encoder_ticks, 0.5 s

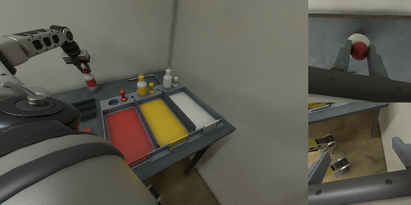R joints 84 67 -58 123 109 -80 -10, 379 -172 1054, 20 51 -84, 93 -36 0, 110. L joints 58 103 -61 65 90 -72 20, 270 763 965, 19 29 -94, 82 -57 0, 28. Torso joints 362. Base. Head 42 42. Camera 102 56 1242, 55 50 -67, 67 -74 0
3001,2815,1386,3450,3287,1135,1932,110,2711,3224,1356,2785,3074,1226,2272,28,362,0,0,2048,2526,2526

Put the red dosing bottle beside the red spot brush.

3001,2816,1386,3450,3287,1135,1932,110,2721,3255,1422,2843,3061,1152,2273,19,362,0,0,2048,2525,2526
